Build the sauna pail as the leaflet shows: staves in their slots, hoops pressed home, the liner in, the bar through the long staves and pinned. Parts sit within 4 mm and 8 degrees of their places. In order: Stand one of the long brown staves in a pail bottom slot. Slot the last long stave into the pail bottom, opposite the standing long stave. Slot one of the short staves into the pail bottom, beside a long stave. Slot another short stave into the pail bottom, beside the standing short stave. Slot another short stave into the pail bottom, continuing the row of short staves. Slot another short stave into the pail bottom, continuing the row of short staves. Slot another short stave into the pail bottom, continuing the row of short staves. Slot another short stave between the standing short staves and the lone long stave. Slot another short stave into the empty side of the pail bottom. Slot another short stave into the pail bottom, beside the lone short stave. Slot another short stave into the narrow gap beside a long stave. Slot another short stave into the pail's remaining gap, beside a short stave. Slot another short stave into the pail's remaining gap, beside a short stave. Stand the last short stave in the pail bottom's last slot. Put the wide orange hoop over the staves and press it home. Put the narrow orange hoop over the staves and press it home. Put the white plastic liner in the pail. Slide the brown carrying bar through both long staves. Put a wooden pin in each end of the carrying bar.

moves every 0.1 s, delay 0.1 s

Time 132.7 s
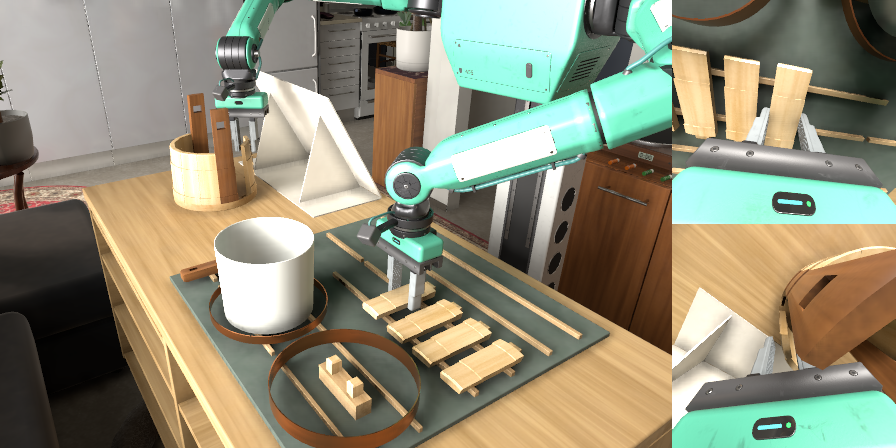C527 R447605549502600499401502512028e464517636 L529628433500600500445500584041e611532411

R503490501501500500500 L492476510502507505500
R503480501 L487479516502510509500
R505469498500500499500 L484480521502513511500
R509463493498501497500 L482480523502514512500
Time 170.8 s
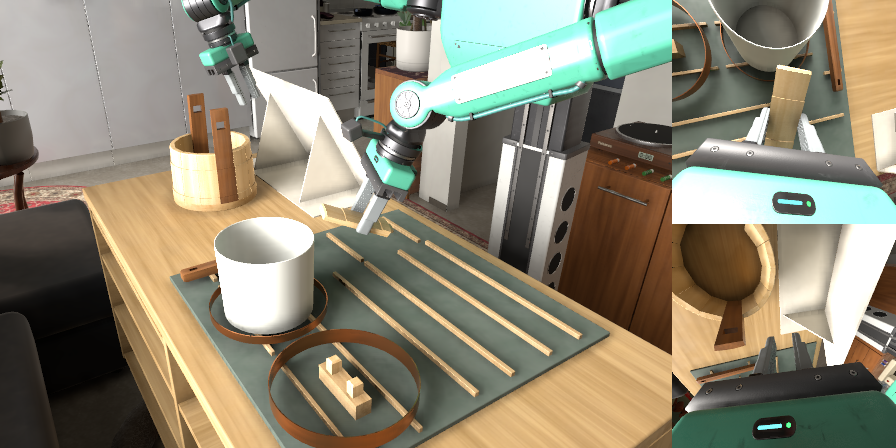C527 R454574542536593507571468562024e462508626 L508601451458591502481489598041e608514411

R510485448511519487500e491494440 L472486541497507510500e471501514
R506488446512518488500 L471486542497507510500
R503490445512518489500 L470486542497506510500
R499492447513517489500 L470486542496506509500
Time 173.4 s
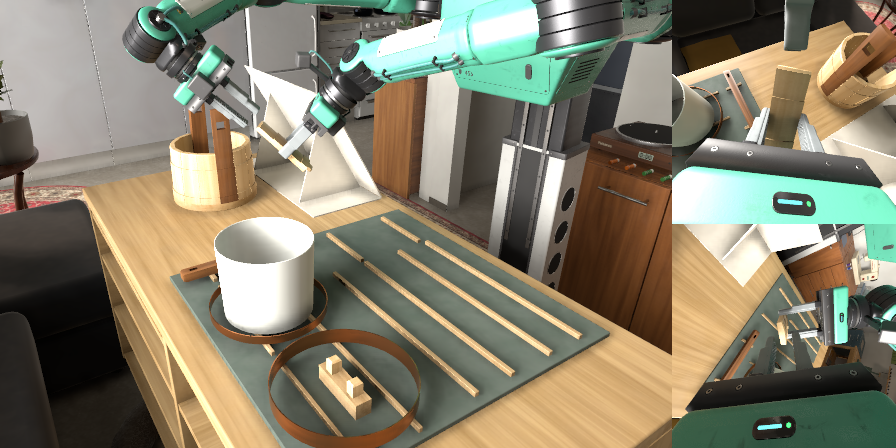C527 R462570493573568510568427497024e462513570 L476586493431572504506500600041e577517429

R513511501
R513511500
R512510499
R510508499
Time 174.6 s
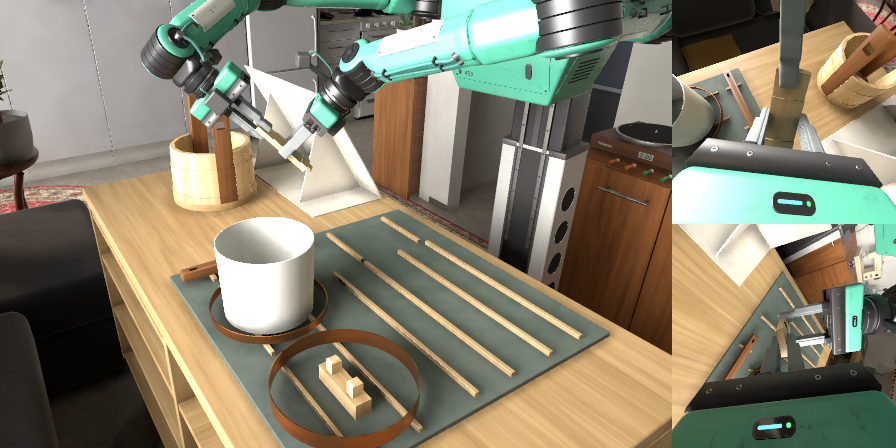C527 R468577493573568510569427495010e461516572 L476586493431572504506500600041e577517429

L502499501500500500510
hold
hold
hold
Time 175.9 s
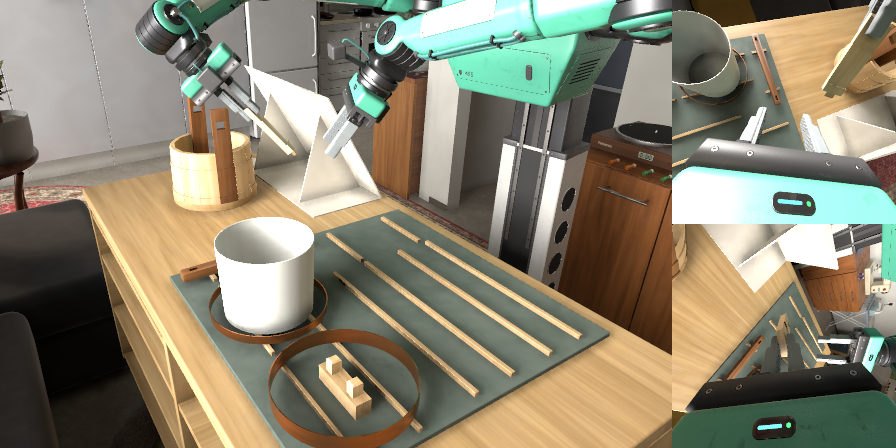C527 R461570505566575509574434512010e459511583 L499580478446584503489489599051e593507419

R492482552488485509500 L540510458506486484500
R491483551489484509500e504489549 L541511458506486484500
R490485550490483509500 L540512458505485484500
R490485549490483509500 L540511458503484484500e525499492
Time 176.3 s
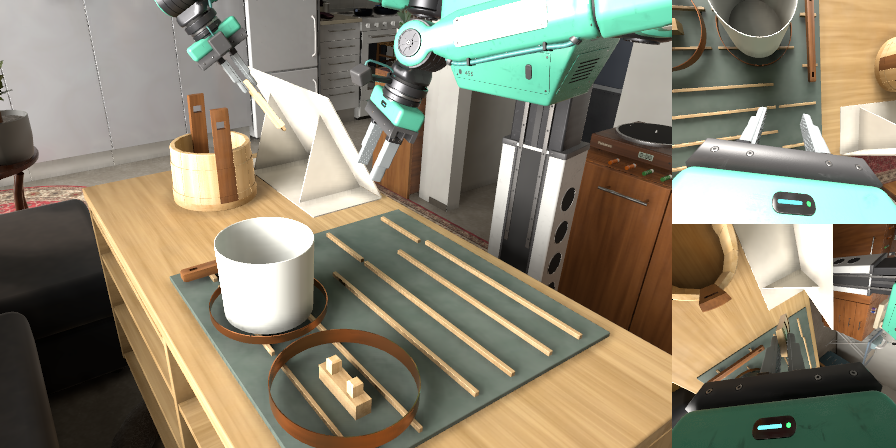C527 R456563528553584508576449540010e459505608 L516585461466594502465486593051e609506412

R490485550490483509500 L541510459502484483500e522499494
R489485550491482509500 L541509460502485484500e524499494
R489487550492482510500 L538510464501486486500e521500495
R489489550493481510500 L533509469500488488500e514501497
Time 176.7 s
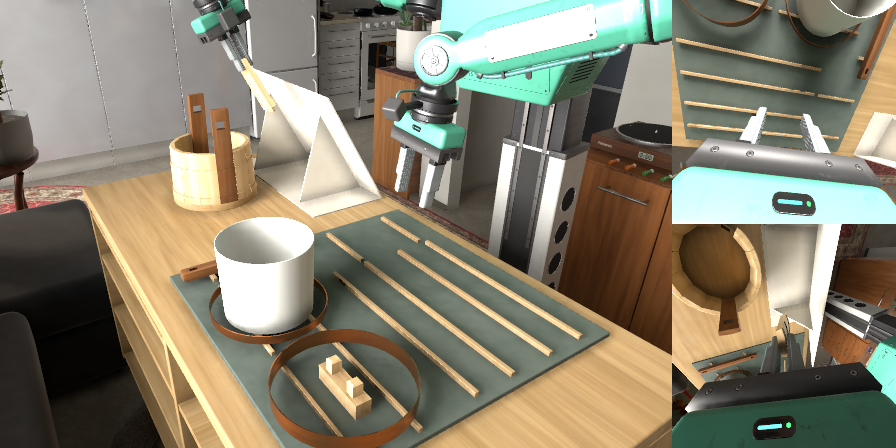C527 R450557550539592506568467566010e464505630 L534589443489599501443493582051e620506409

R486493549493480510500 L523507478500492491500
R481499546493479511500 L514505485499495495500
R474509543494479511500 L507502493
R469517539496479511500 L503500499500499499500
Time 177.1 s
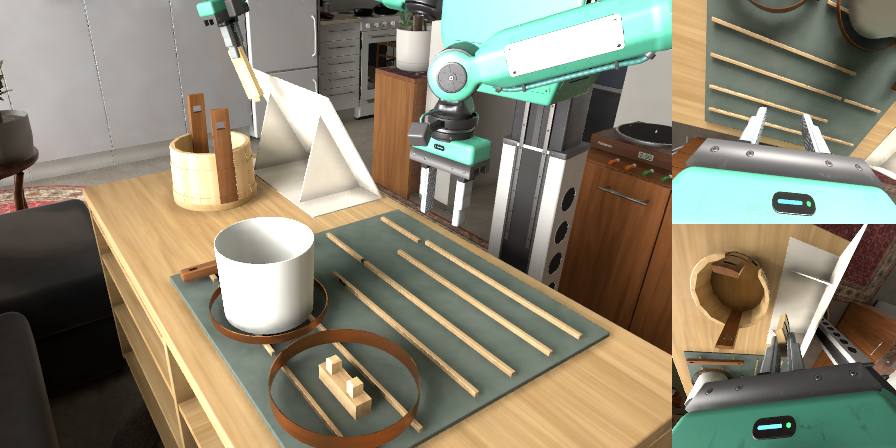C527 R442556571522598504548485587010e472510649 L542592435499600500434500575051e626506408

R468526533497479511500
R468534525497479512500 L501500500
R473541517498479512500
R480546509499479512500
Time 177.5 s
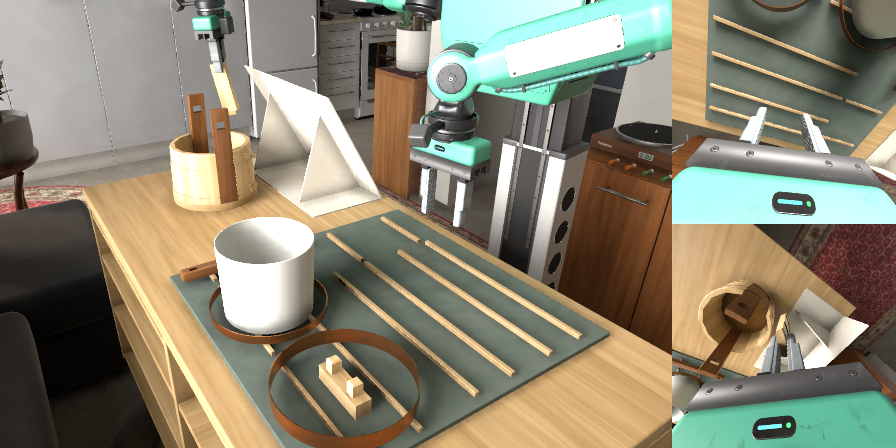C527 R428569584504600503520496598010e477516659 L542592435500600500433500574051e626506408

R490549500499481511500
R499548492500483510500e499503497
R503541485500488507500e493499491
R504533481500493504500
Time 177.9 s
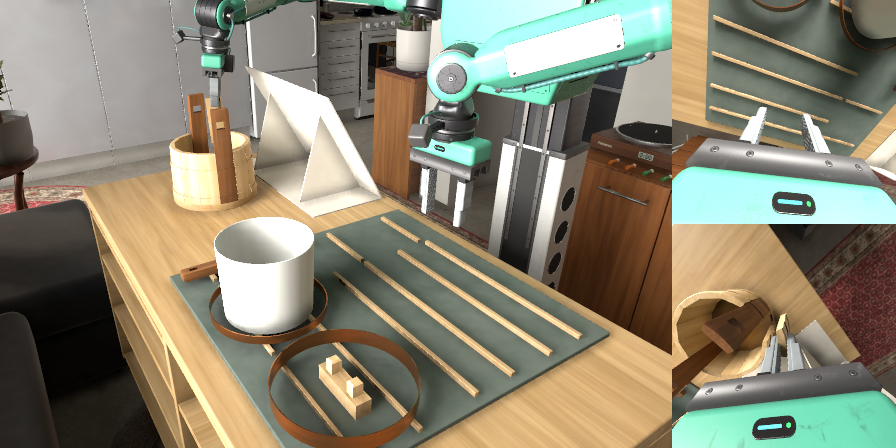C527 R424590583488599502493497600010e479519661 L542592435500600500433500574051e626506408

R503524483
R502514488
R502505494
hold
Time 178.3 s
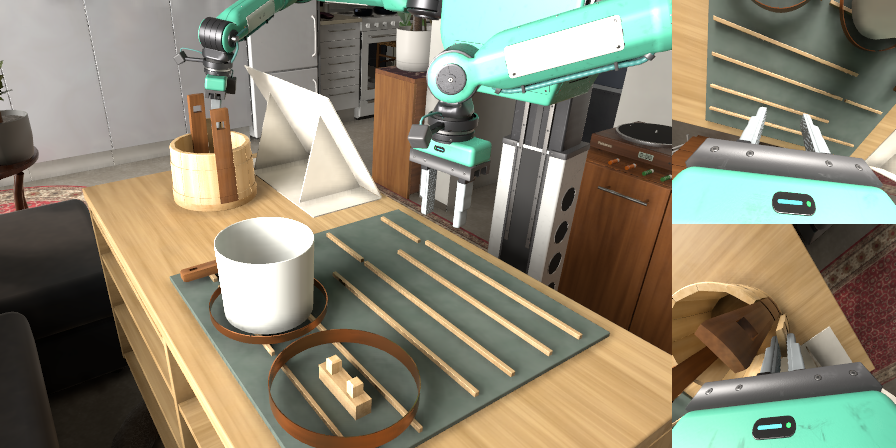C527 R424599577486599502489497599010e475519655 L542592435500600500433500574051e626506408

hold
R502499500
hold
hold
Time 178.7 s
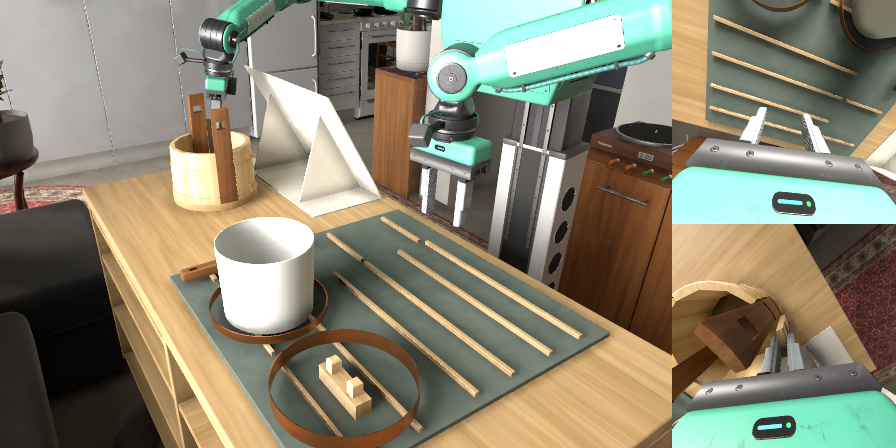C527 R424599577486599502489497599010e475519655 L542592435500600500433500574051e626506408

hold
hold
R501500497
R500503495
R500505495
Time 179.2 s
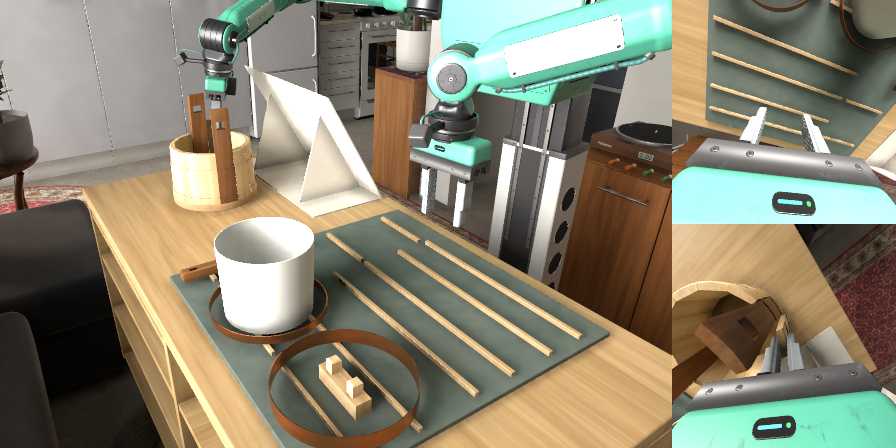C527 R424600576486599502489497599010e474519655 L542592435500600500433500574051e626506408

R501506496
R502505498
R502505499
R502505500
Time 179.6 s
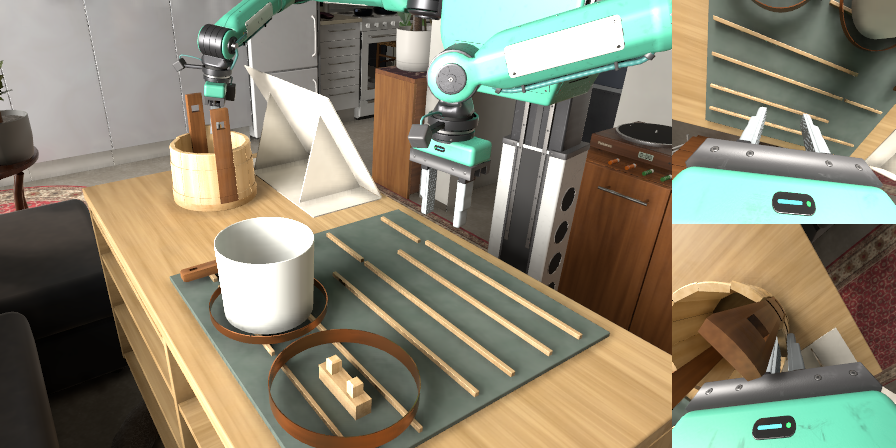C527 R424603575486599502489497599010e473519653 L542592435500600500433500574051e626506408

R501507500
R501510500499500500500
R500512500
R500512501
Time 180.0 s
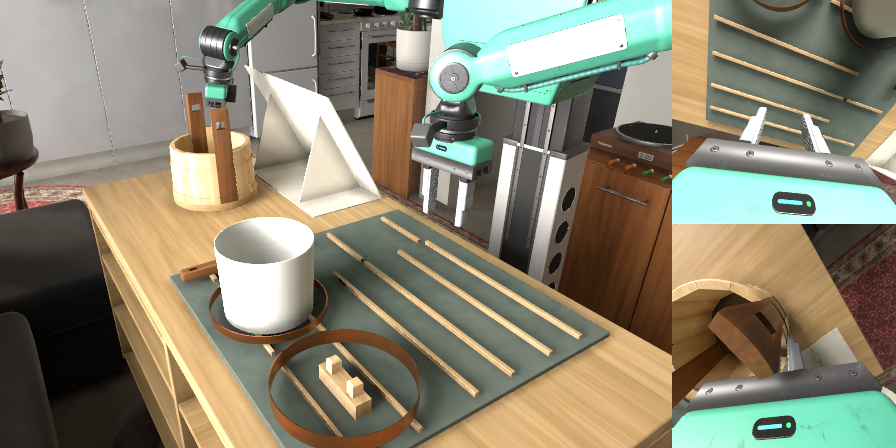C527 R424603574485599502489496599010e473519652 L543592435500600500433500574051e626506408

hold
hold
hold
R500506502
R500501502
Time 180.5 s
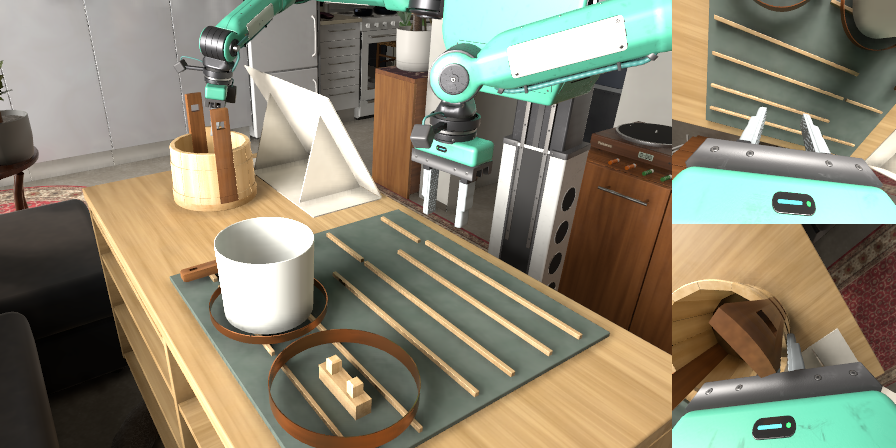C527 R424603574485599502489496599011e472519651 L543592435500600500433500574051e626506408

R500496502
R501493502
hold
R503495500
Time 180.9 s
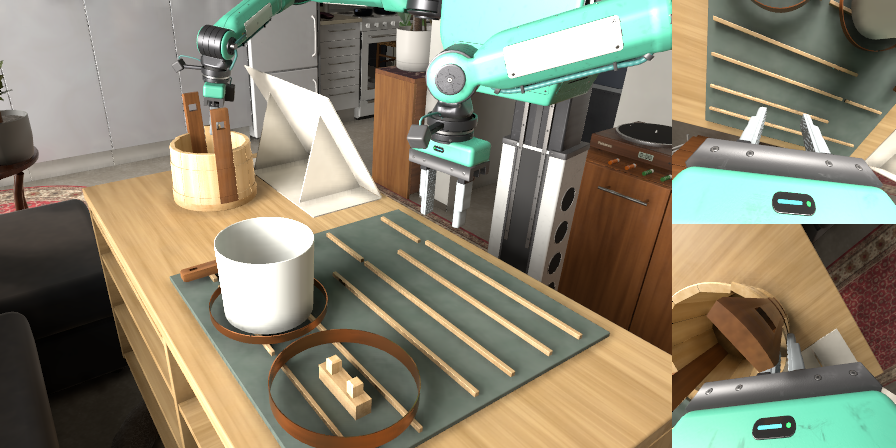C527 R423603574486599501489497599010e473520653 L542592435500600500433500574051e626506408

hold
hold
hold
hold
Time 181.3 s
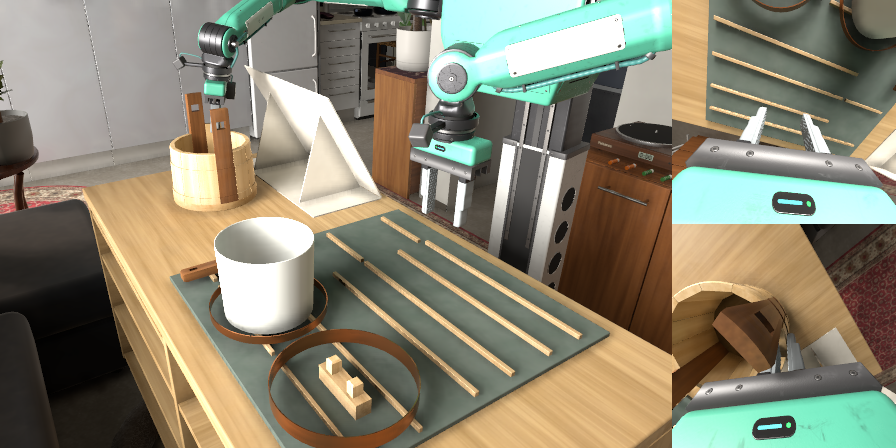C527 R424601575486599501489497599010e473519653 L542592435500600500433500574051e626506408

hold
R501501500
R501504500
R501505500
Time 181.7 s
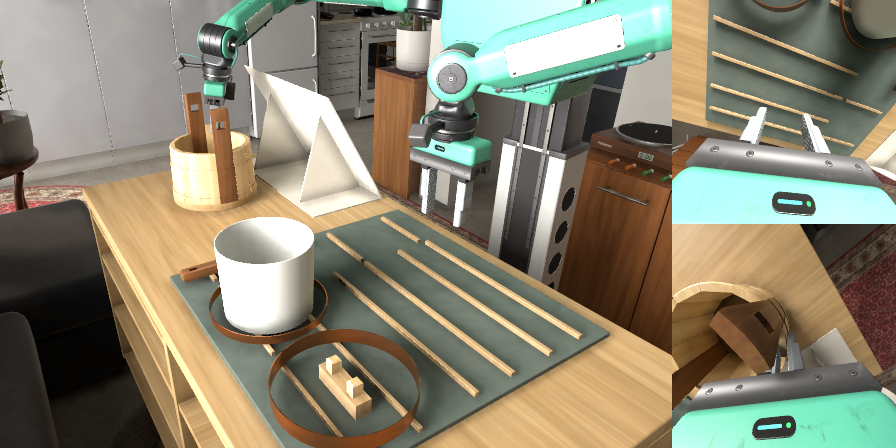C527 R423602575486599501489497599010e473519653 L542592435500600500433500574051e626506408

R502505500
R502505500
R502509500
R502511501
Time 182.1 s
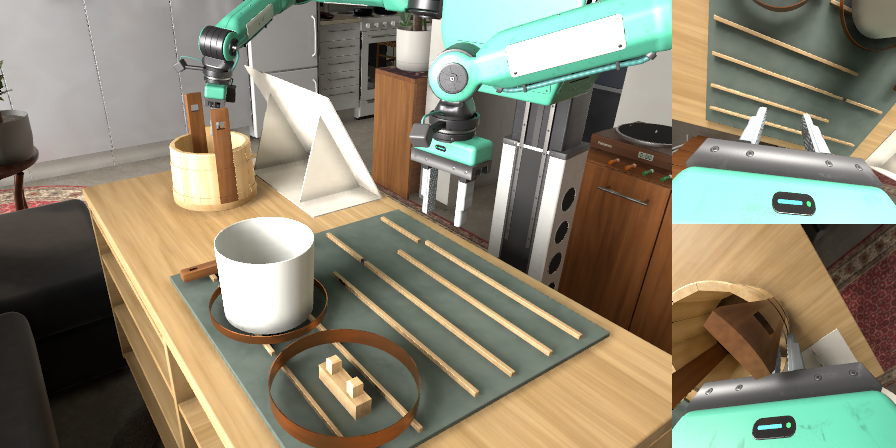C527 R424603574485599502489497599010e473520652 L543592435500600500433500574051e626506408

R501513502
hold
R501514503
hold
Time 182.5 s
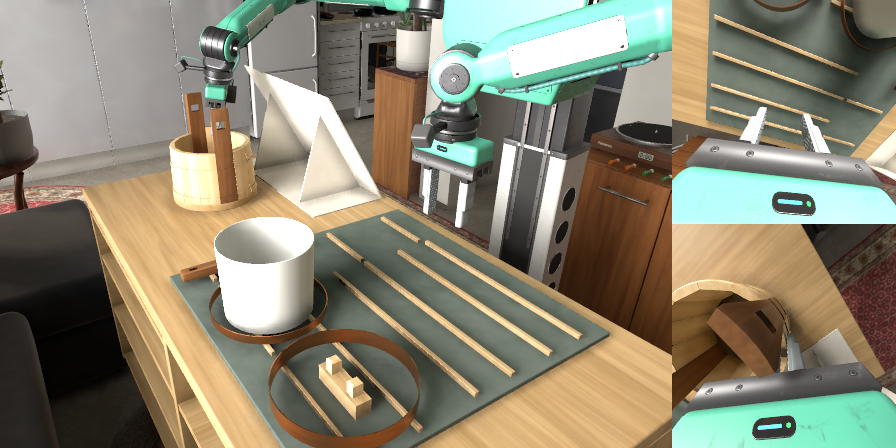C527 R424603574484599502489497599011e473520652 L543592435500600500433500574051e626506408

R501513503
hold
hold
R501506502
R501500502
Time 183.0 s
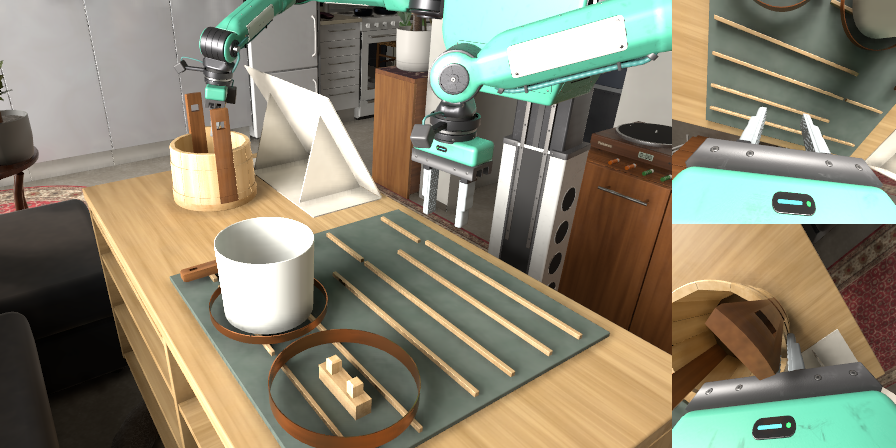C527 R424604574485599502489496599010e472520652 L543592435500600500433500574051e626506408

R502497502
R503495502499501501500
hold
R503496500
